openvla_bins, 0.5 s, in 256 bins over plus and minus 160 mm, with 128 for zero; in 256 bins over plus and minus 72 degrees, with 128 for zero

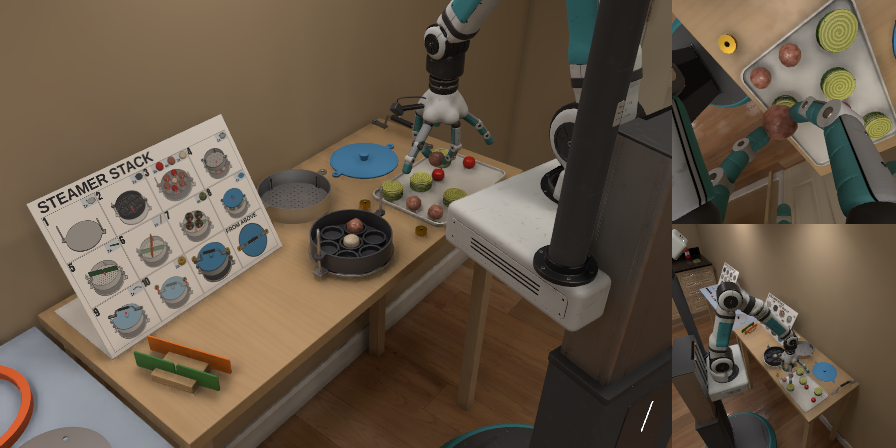R 221 -153 1473, 3 81 59, 64 -46 61, 158, tips 0 -119 127, 21 -6 148, 67 93 131, -67 93 131, -21 -6 148. Base. Camera 1763, -2 -81 -58

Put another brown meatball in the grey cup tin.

62 168 74 128 155 147 255 128 128 128 128 128 128 128 128 128 128 128 128 128 128 128 128 128 128
